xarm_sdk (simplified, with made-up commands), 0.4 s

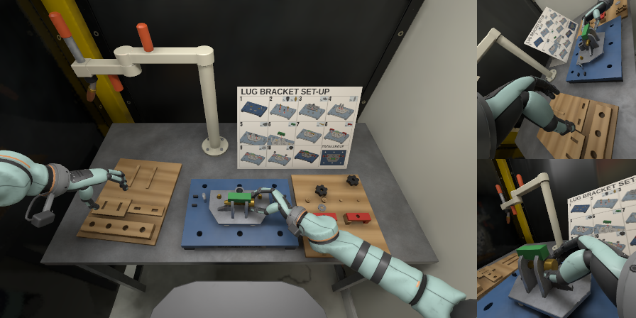R 382 -41 110, 8 90 -42, 98 1 20, 18, tips 13 22 104, 19 54 105, 5 53 104. L 347 317 212, 0 -1 -100, -77 64 0, 60, tips 13 -3 104, 20 -75 105, 5 -75 105. Base. Head 0 50. Camera 82 1 690, 62 0 -78, 0 -100 0
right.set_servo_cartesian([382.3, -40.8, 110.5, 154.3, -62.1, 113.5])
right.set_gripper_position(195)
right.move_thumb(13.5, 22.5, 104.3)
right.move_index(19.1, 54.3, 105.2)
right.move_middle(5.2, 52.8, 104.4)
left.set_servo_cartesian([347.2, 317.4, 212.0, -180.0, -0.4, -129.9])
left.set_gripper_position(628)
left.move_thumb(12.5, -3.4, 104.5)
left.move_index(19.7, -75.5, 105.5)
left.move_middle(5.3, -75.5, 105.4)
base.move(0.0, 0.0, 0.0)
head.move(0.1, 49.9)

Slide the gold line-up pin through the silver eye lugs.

right.set_servo_cartesian([381.7, -40.6, 110.8, 154.2, -62.1, 113.5])
right.set_gripper_position(37)
right.move_thumb(14.5, 35.5, 100.3)
right.move_index(18.1, 47.3, 103.2)
right.move_middle(5.2, 47.7, 102.4)
left.set_servo_cartesian([347.1, 317.2, 212.1, -180.0, -0.4, -129.9])
left.set_gripper_position(630)
left.move_thumb(12.5, -3.0, 104.5)
left.move_index(19.6, -75.7, 105.4)
left.move_middle(5.4, -75.0, 105.4)
